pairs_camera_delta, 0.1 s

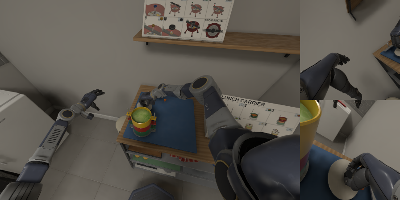R -45 37 870, -11 65 75, -91 -37 19, 19, tips 16 28 124, 21 63 125, 3 62 126, -13 56 122, -27 59 110. L -337 7 746, 16 14 98, -22 97 -10, 96, tips 15 12 123, 21 -106 124, 4 -106 125, -13 -107 122, -28 -104 102. Base. Camera 1563, 0 -69 -73

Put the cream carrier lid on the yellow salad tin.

R: position x=+1 y=-13 z=-15 rotation rx=+0.0 ry=+0.0 rz=+0.1 grip=-14 thumb thumb_x=+2 thumb_y=+18 thumb_z=-6 index index_x=-1 index_y=-11 index_z=-4 middle middle_x=+1 middle_y=-7 middle_z=-3 ring ring_x=+0 ring_y=+1 ring_z=+0 little little_x=+0 little_y=+0 little_z=+0 | L: position x=+0 y=+0 z=-1 thumb thumb_x=+0 thumb_y=+0 thumb_z=+0 index index_x=+0 index_y=+0 index_z=+0 middle middle_x=+0 middle_y=+0 middle_z=+0 | base forward=+0 left=+0 turn_left=+0.0
